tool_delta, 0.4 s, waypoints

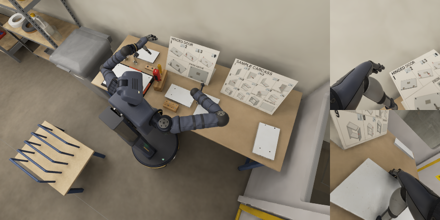R 196 1279 566, 1 100 0, 88 0 -48, 96, tips 15 -36 107, 21 124 113, 4 124 114, -13 122 112, -28 116 93. L -203 968 968, 62 74 26, -48 62 -62, 96, tips 15 12 123, 21 -106 124, 4 -106 125, -13 -107 122, -28 -104 102. Base. Camera 1282, -10 91 40, 99 11 0

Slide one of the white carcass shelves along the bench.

R493525503501499498500t500505503i499500499m500500498r500499500l500501499 L500500500 B500500500
